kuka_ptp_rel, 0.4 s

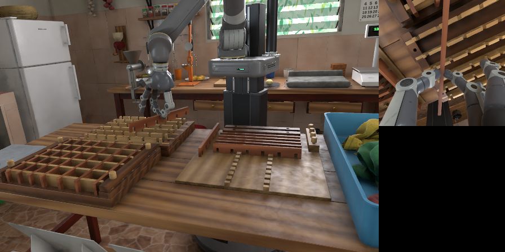R joints -33 45 -50 114 28 48 49, 541 -88 138, -2 -11 -99, -20 -97 11, 3, tips 0 -14 175, 30 94 176, 0 12 178, -30 95 176. Torso joints 829. Base. Camera 1355 626 418, -78 -55 -30, -56 82 -6

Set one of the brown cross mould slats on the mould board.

PTP_REL {A1 15.91, A2 -0.64, A3 5.40, A4 -2.66, A5 -1.30, A6 -5.81, A7 -23.68}
GRIP(0.0)
